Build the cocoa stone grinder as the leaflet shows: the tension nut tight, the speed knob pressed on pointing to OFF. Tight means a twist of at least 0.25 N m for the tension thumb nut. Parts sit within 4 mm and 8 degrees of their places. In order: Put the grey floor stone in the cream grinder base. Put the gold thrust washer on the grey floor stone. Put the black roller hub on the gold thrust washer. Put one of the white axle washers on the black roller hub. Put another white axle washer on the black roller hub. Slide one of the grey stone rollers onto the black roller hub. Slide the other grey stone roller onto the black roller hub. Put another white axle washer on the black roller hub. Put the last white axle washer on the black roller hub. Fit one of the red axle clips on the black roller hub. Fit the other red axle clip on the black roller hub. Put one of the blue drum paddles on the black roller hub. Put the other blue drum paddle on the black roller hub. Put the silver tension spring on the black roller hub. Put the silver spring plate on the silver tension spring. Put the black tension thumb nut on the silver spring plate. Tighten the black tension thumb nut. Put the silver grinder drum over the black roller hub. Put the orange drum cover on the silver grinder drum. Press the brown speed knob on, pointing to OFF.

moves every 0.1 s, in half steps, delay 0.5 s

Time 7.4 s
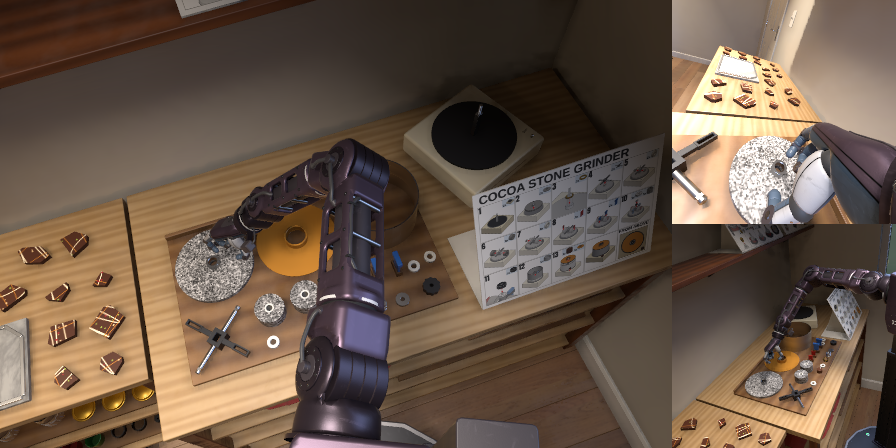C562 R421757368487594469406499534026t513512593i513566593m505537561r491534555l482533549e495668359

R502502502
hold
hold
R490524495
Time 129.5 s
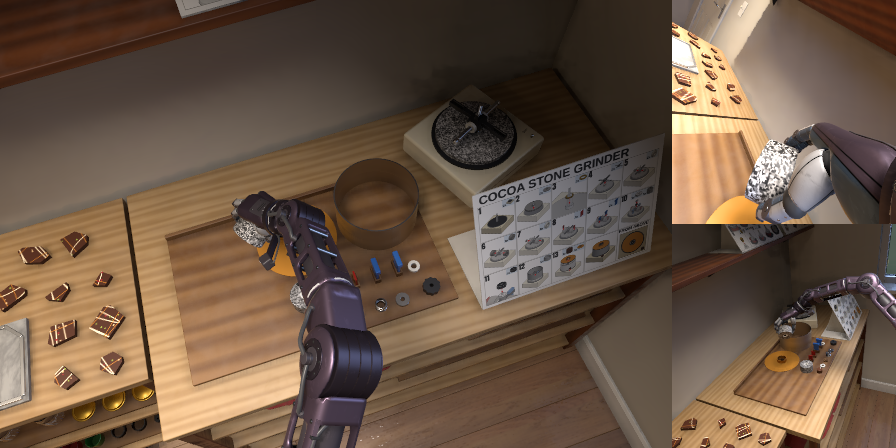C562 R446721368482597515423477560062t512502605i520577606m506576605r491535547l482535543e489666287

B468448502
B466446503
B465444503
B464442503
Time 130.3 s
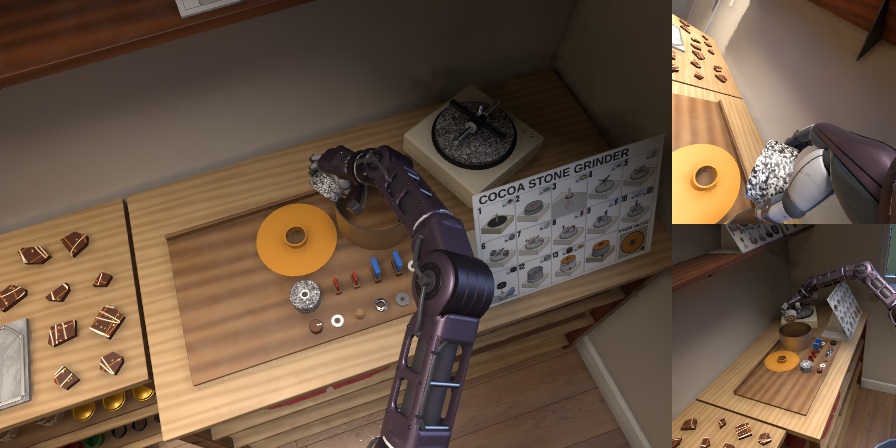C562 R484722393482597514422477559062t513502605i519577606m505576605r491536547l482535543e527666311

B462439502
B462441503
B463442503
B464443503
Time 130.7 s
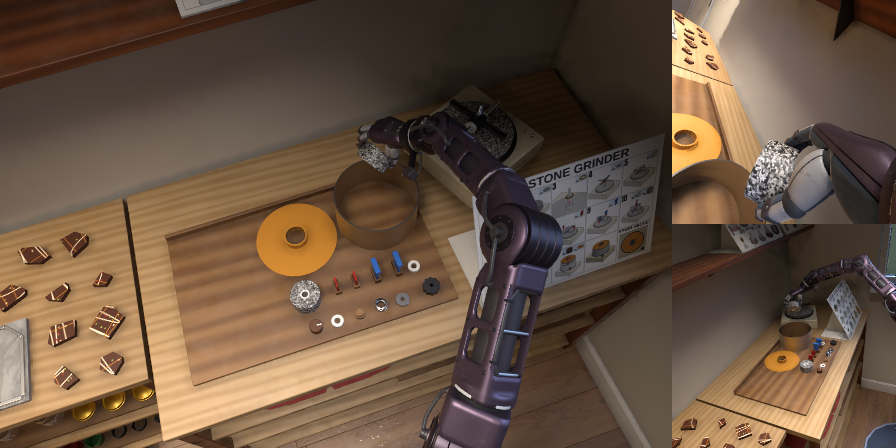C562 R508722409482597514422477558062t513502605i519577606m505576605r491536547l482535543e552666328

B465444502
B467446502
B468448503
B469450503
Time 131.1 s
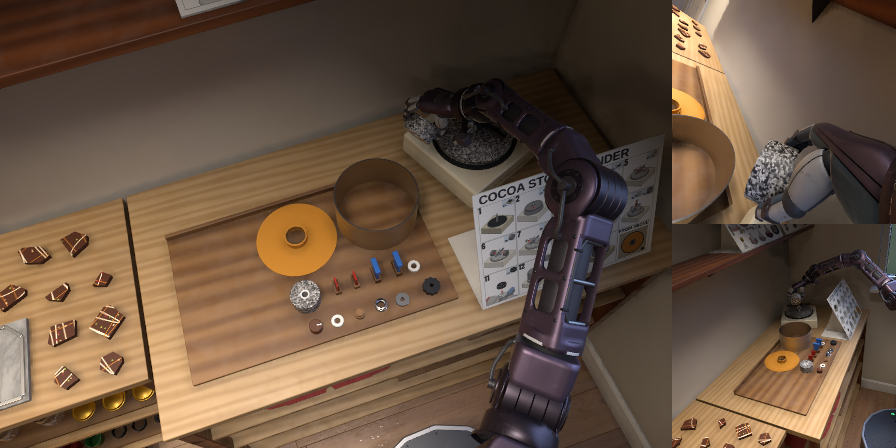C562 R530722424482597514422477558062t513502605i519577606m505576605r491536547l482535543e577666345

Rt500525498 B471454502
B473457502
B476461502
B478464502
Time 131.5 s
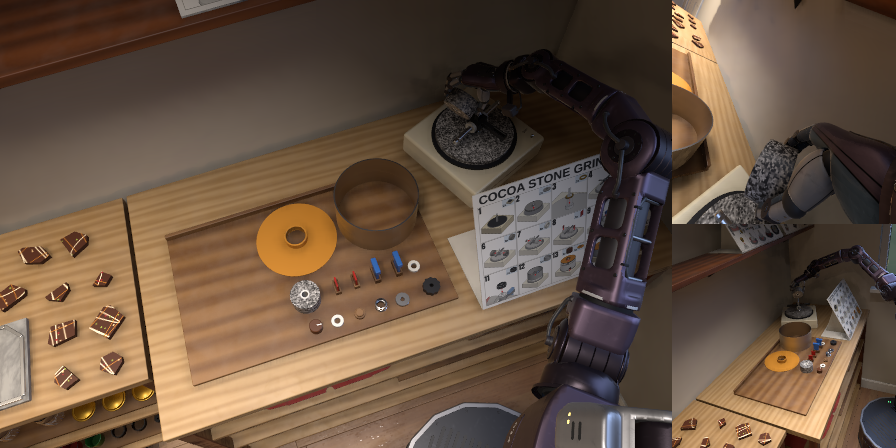C562 R556721442482597514421477557062t513502605i519577606m505576605r491536547l482535543e601665362

B480468501
B482472501
B485477501
B488481501
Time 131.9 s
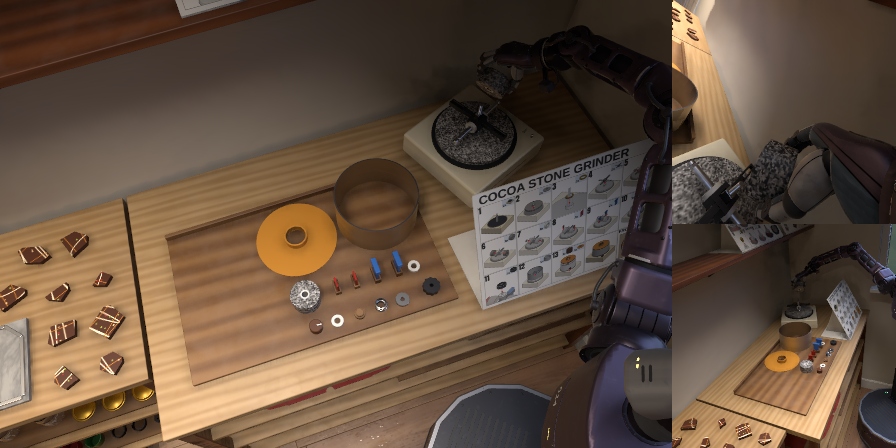C562 R572722454481597514421477556062t513502605i519577606m505576605r491536547l482535543e620665376

B491485501
B494490501
B497495500
hold
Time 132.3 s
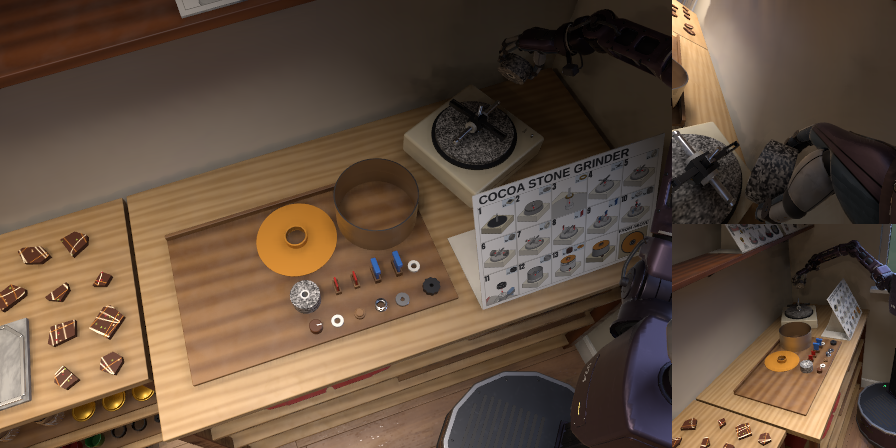C562 R587721464481597514420477556062t513502605i519577606m505576605r491536547l482535543e634665385

hold
hold
hold
hold
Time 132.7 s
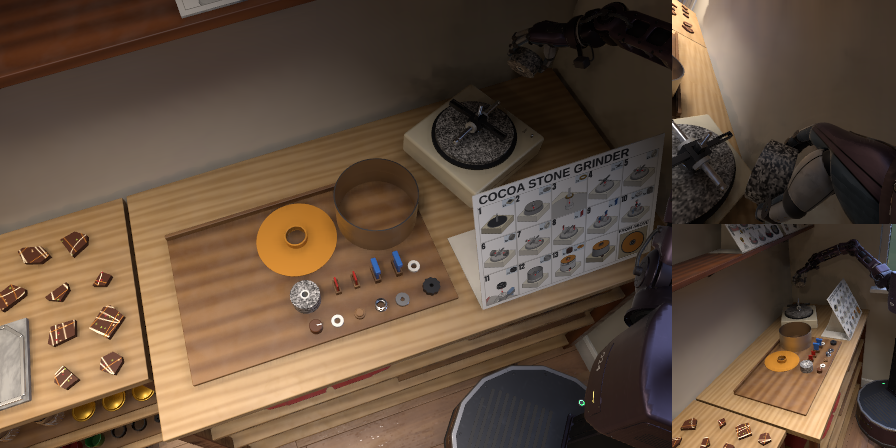C562 R591721468481597514420477556062t513502605i519577606m505576605r491536547l482535543e640665390

hold
hold
R499512496487504507500
R499528496475508517500
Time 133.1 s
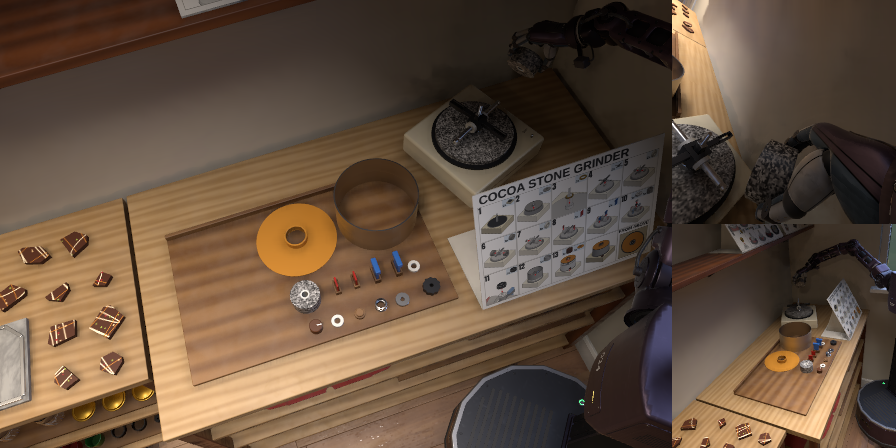C562 R591721468482597514420477556062t513502605i519577606m505576605r491536547l482535543e641665390

R499538496470508520500
R499536496470508520500
R498536492470508520500
R497534490472508520500
R498522492483506513500
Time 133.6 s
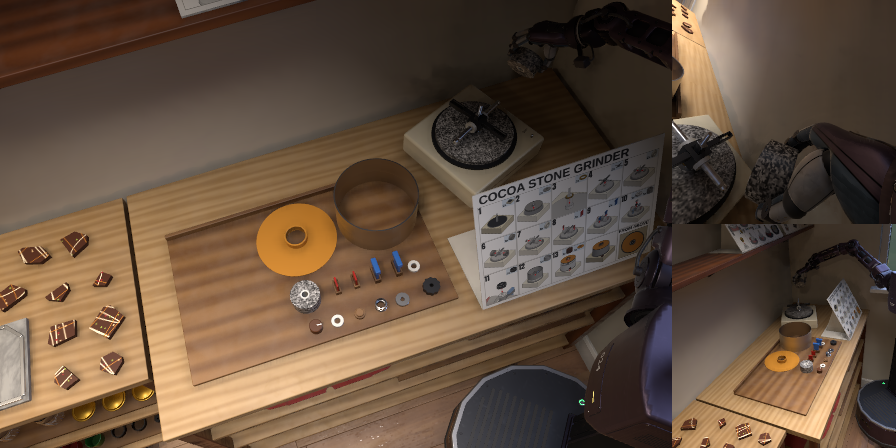C562 R591722468480597511421477557062t513502605i519577606m505576605r491536547l482535543e640666391

hold
R501496496498500501500
hold
hold
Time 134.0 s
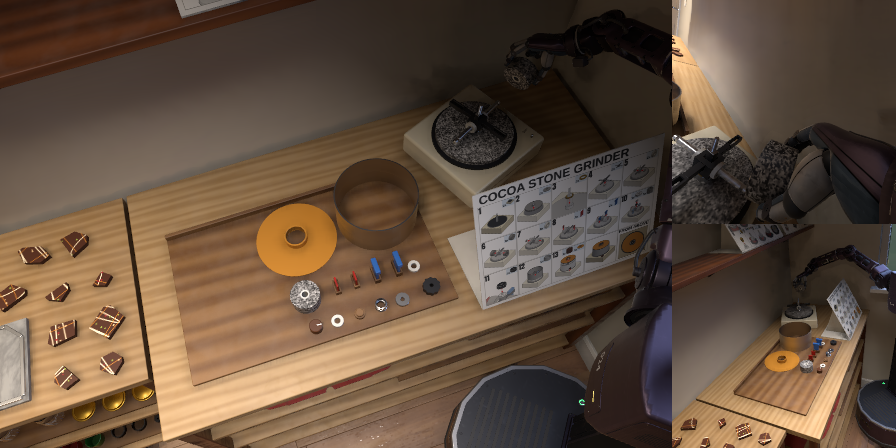C562 R591731467467594491428481566062t512502605i519577606m505576605r491536547l482535543e640675395

hold
hold
hold
R498496494
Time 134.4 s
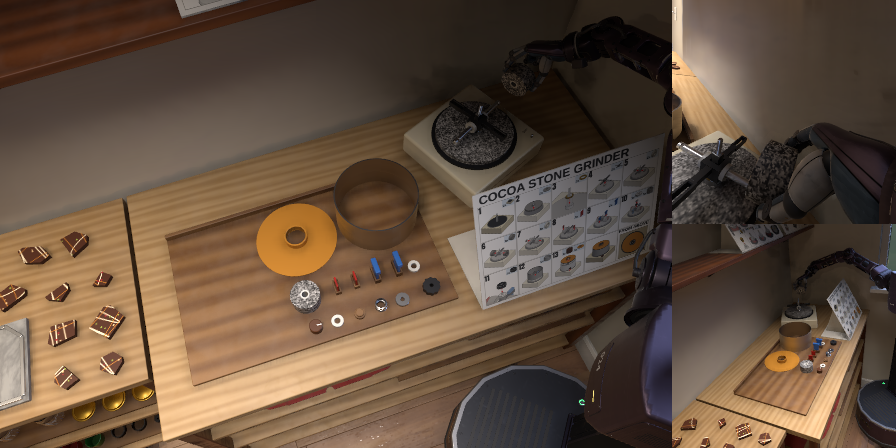C562 R590734466461591485431482570062t512502605i519577606m505576605r491536547l482535543e641679396

hold
hold
R501496496
Rt503524498i500488500
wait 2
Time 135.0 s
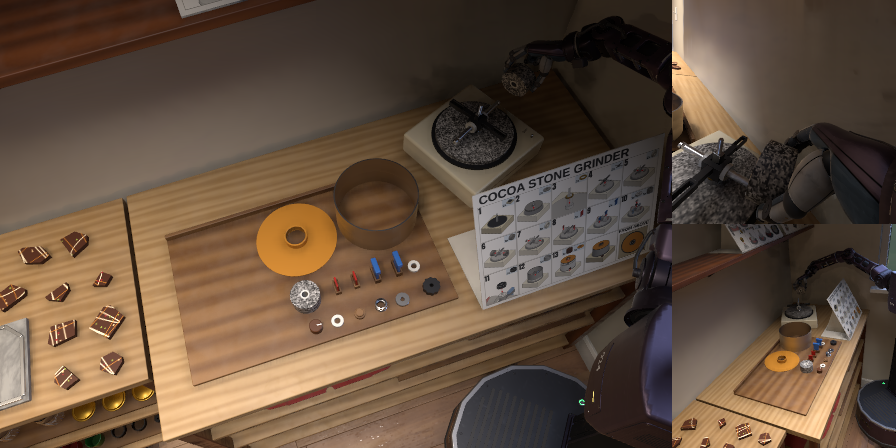C562 R590734466462591484430483570062t512502605i519577606m505576605r491536547l482535543e640679396

Re513516501
Re522524498
Re523528500
Re520528499
Re518530499
Re515528500
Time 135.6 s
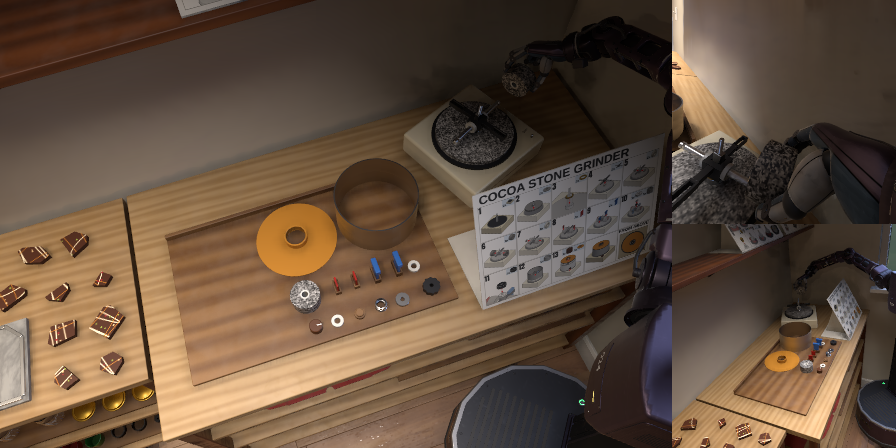C562 R591734466462591484430483570062t513502605i520577606m505576605r491536547l482535543e641679396

Re513528501
Re513530501
Re511532501
Re508528500
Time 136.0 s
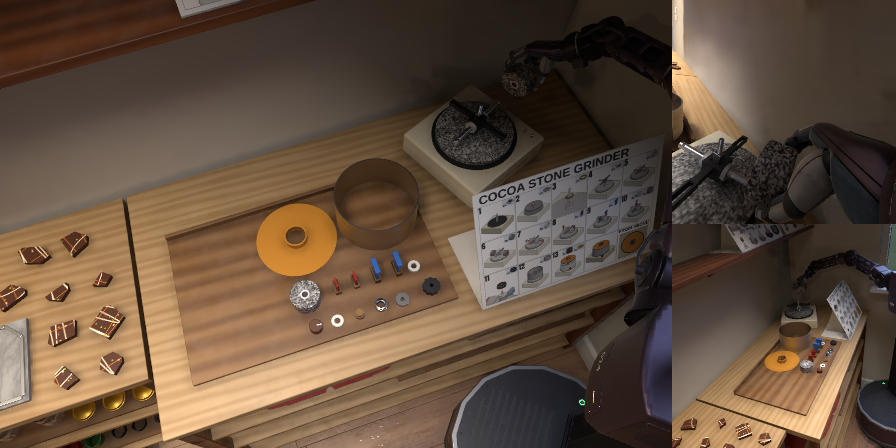C562 R591734466462591484430483570062t513502605i520577606m505576605r491536547l482535543e645684396

Re504522501
Re504524501
R499498498
R494516516497500505500
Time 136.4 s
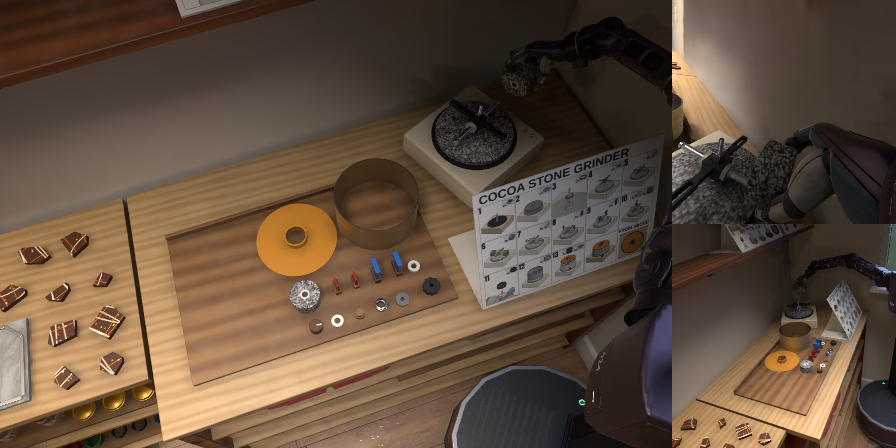C562 R591734466462591484431483570062t513502605i520577606m505576605r491536547l482535543e648689396

R492540539492502510500
R489564536488502511500e417586524
R489574515491502506500e436554517
R494562502e459538509
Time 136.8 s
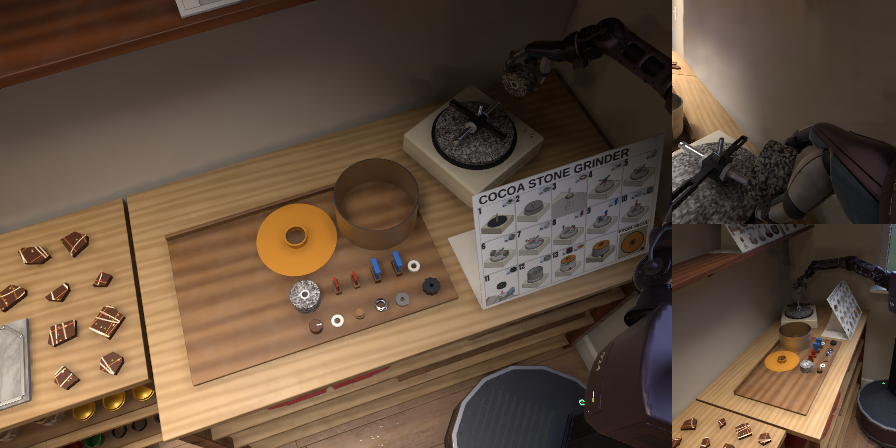C562 R591734466462591484431483570062t513502605i520577606m505576605r491536547l482535543e650693396

R500564494500500500500e464536505
R495554495
R499498502500500500500
hold
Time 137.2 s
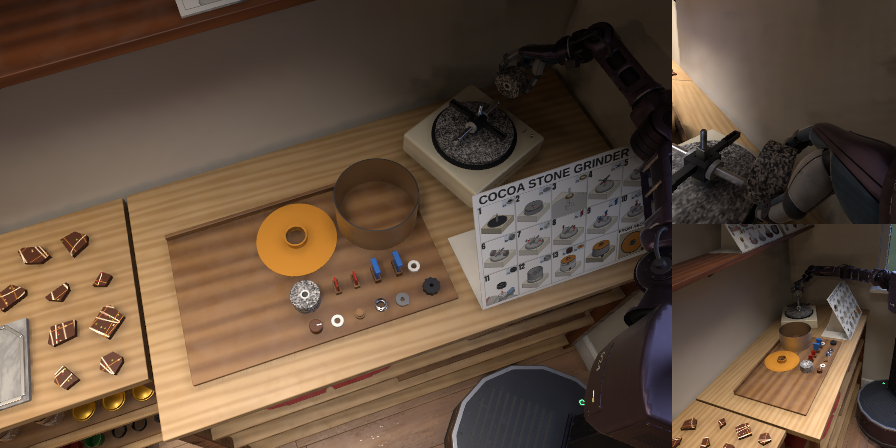C562 R589744472456587479432483571062t513502605i520576606m505576605r491536547l482535543e639707400

hold
hold
hold
R496496501500500500500
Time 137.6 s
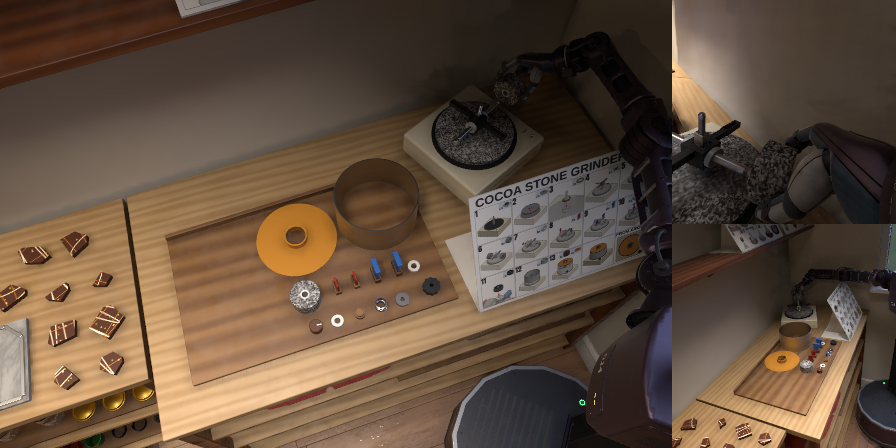C562 R590748472456587480433482572062t513502605i520576606m505576605r491536547l482535543e635711401

R496488501
R498484501
R500486500
R500492500
hold
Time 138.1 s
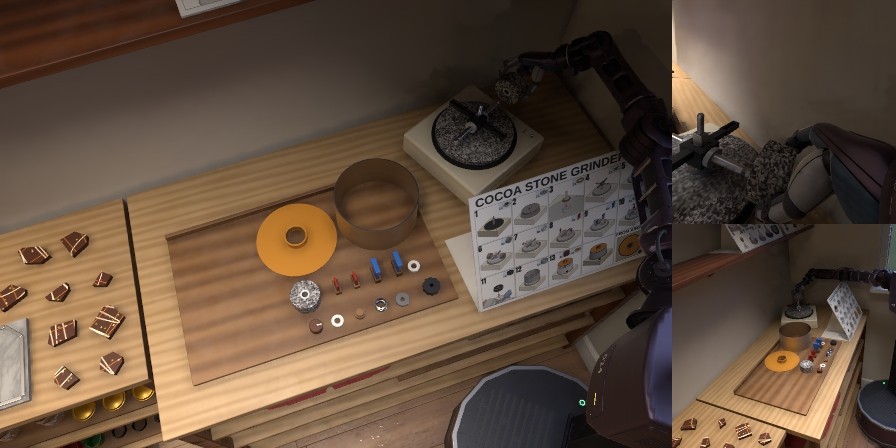C562 R590748472455587481433482572062t513502605i520576606m505576605r491536547l482535543e635711401

hold
hold
R496476486503500503500
R490456470506500507500
